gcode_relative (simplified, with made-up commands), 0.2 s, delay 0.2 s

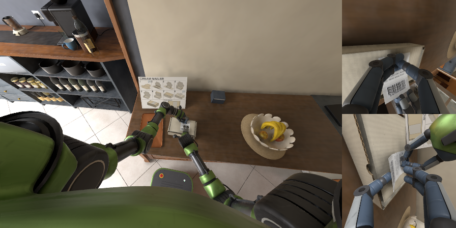R 479 -34 100, 85 2 -53, 53 2 85, 23, tips 0 -22 145, 12 18 146, -12 18 146. L 561 -30 77, 0 -53 -85, -2 -85 53, 0, tips 0 1 143, 12 2 145, -12 2 145. Base. Camera 99 12 950, 50 9 -86, 18 -98 0

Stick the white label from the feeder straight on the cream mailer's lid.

T1 G91 G1 X1.0 Y-0.4 Z-2.5 A0.1 B8.5 C-0.1 S19.0
T1 M100 (thumb) 0.0 1.5 -0.2
T2 M100 (thumb) 0.0 0.0 -0.1
T2 M100 (index) 0.0 0.4 0.5
T2 M100 (middle) 0.0 -0.4 0.7
